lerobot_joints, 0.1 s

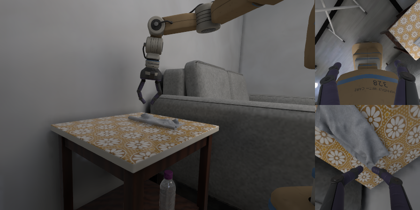R joints 99 79 -97 73 -76 -6 85, 358 -655 582, 8 -15 -99, 100 -2 8, 19, tips 0 -18 146, 0 18 146. L joints 169 -11 -104 83 -67 70 -79, 284 -10 919, 0 0 -100, 0 -100 0, 126, tips 0 75 146, 0 -74 147. Torso joints 209. Camera 386 98 650, -9 -99 -11, -100 9 3
{"right_j1.pos": 99.2, "right_j2.pos": 79.4, "right_j3.pos": -97.0, "right_j4.pos": 72.5, "right_j5.pos": -76.2, "right_j6.pos": -5.9, "right_j7.pos": 84.8, "right_grip.pos": 15, "right_thumb_x.pos": 0.0, "right_thumb_y.pos": -18.4, "right_thumb_z.pos": 146.2, "right_index_x.pos": 0.0, "right_index_y.pos": 17.6, "right_index_z.pos": 146.4, "left_j1.pos": 169.4, "left_j2.pos": -10.5, "left_j3.pos": -103.6, "left_j4.pos": 82.7, "left_j5.pos": -66.5, "left_j6.pos": 70.2, "left_j7.pos": -79.3, "left_grip.pos": 100, "left_thumb_x.pos": 0.0, "left_thumb_y.pos": 74.6, "left_thumb_z.pos": 146.0, "left_index_x.pos": 0.0, "left_index_y.pos": -74.0, "left_index_z.pos": 146.5, "t1.pos": 209.4}

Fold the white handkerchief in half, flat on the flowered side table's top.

{"right_j1.pos": 97.4, "right_j2.pos": 89.5, "right_j3.pos": -96.4, "right_j4.pos": 84.5, "right_j5.pos": -69.6, "right_j6.pos": -4.1, "right_j7.pos": 78.1, "right_grip.pos": 16, "right_thumb_x.pos": 0.0, "right_thumb_y.pos": -18.2, "right_thumb_z.pos": 146.2, "right_index_x.pos": 0.0, "right_index_y.pos": 18.1, "right_index_z.pos": 146.4, "left_j1.pos": 169.3, "left_j2.pos": -10.5, "left_j3.pos": -103.6, "left_j4.pos": 82.7, "left_j5.pos": -66.5, "left_j6.pos": 70.1, "left_j7.pos": -79.3, "left_grip.pos": 100, "left_thumb_x.pos": 0.0, "left_thumb_y.pos": 74.6, "left_thumb_z.pos": 146.0, "left_index_x.pos": 0.0, "left_index_y.pos": -74.0, "left_index_z.pos": 146.5, "t1.pos": 209.4}
